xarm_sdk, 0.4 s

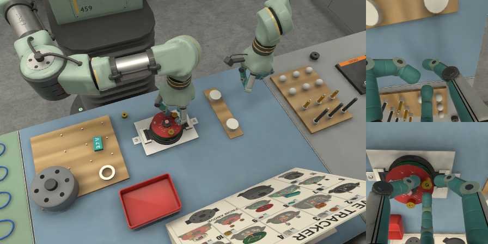R 474 103 65, 0 0 -100, 49 87 0, 27, tips 0 -21 147, 19 11 146, -19 11 147. L 459 358 79, 0 0 -100, -94 -34 -1, 9, tips 0 0 147, 16 -10 108, -16 -10 109. Base. Camera 845 -93 721, -44 27 -86, 40 91 8
right.set_servo_cartesian([474.2, 103.3, 65.3, -179.9, -0.1, 150.8])
right.set_gripper_position(160)
right.move_thumb(0.0, -20.8, 146.8)
right.move_index(18.6, 10.8, 146.5)
right.move_middle(-18.9, 10.8, 146.7)
left.set_servo_cartesian([458.6, 358.1, 79.4, -179.7, 0.2, -69.8])
left.set_gripper_position(56)
left.move_thumb(0.0, -0.2, 146.8)
left.move_index(16.4, -9.7, 108.4)
left.move_middle(-16.3, -9.6, 108.5)
base.move(0.0, 0.0, 0.0)

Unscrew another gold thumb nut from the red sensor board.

right.set_servo_cartesian([474.3, 103.2, 58.7, -179.9, 0.0, 150.7])
right.set_gripper_position(159)
right.move_index(18.1, 10.5, 146.6)
right.move_middle(-18.6, 10.6, 146.6)
left.set_servo_cartesian([458.5, 358.1, 79.5, -179.7, 0.2, -69.8])
left.set_gripper_position(57)
left.move_thumb(0.0, -0.6, 146.8)
left.move_index(16.5, -9.8, 108.7)
left.move_middle(-16.5, -9.8, 109.3)
base.move(0.1, -0.1, 0.0)
